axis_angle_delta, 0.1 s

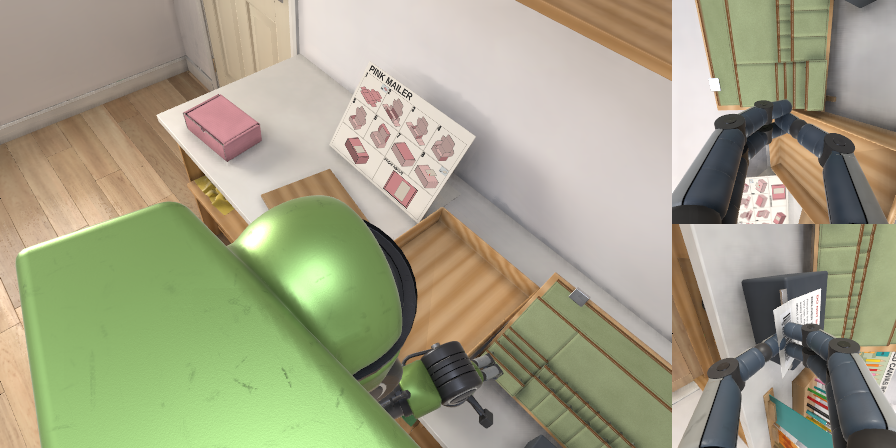R 413 -30 84, 76 22 -61, 59 17 79, 0, tips 0 -7 144, 12 8 147, -12 8 146. L 446 199 204, 83 0 -56, -56 1 -83, 0, tips 0 -1 142, 12 -1 144, -12 0 145. Base. Camera 7 76 1089, 31 52 -80, 88 -47 4

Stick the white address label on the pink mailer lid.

right position: 0.0 0.0 1.5; rotation: -0.42 0.91 -0.03 0.4; gripper: 0.0; thumb: 0.0 1.3 -0.7; index: 0.0 -1.4 -0.7; middle: 0.0 -1.1 -0.5
left position: 0.0 0.0 0.0; thumb: 0.0 -2.0 -1.3; index: 0.0 1.7 -1.0; middle: 0.0 1.8 -1.0
